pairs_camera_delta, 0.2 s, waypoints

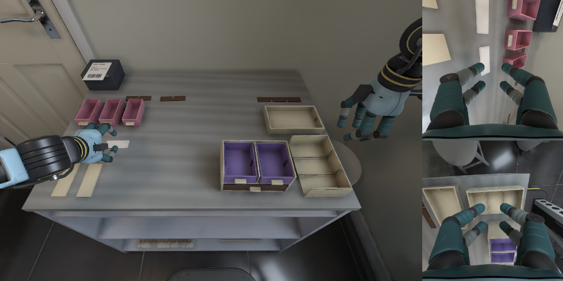R 336 -26 477, -1 61 79, -4 79 -61, 24, tips 19 -20 131, 19 20 131, -19 20 131, -19 -20 131. L -302 2 584, 0 -13 99, 0 -99 -13, 27, tips 19 22 131, 19 -21 131, -19 -21 131, -19 21 131. Base. Head 0 53. Camera 531, 0 -60 -80

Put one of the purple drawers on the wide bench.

R: position x=+0 y=+0 z=+0 grip=-1 thumb thumb_x=+0 thumb_y=-1 thumb_z=+0 index index_x=+0 index_y=+1 index_z=-1 middle middle_x=+0 middle_y=+0 middle_z=+0 ring ring_x=+0 ring_y=+0 ring_z=+0 | L: position x=+30 y=+4 z=-16 rotation rx=-5.6 ry=+0.0 rz=+0.0 grip=+6 thumb thumb_x=+0 thumb_y=+3 thumb_z=+0 index index_x=+0 index_y=-3 index_z=+0 middle middle_x=+0 middle_y=-3 middle_z=+0 ring ring_x=+0 ring_y=+4 ring_z=+0 | base forward=+0 left=+0 turn_left=+0.0
